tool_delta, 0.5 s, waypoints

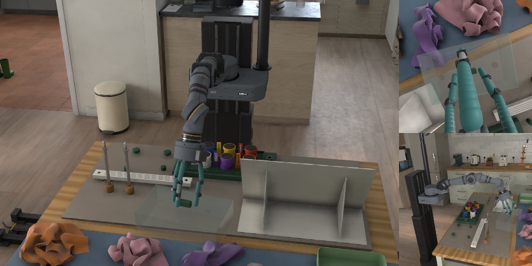R -76 1018 1387, -16 89 -42, -97 -22 -11, 74. Base. Camera 1141, -1 48 88, 100 2 0

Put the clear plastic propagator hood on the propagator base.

R500501505500500499476 B500500500
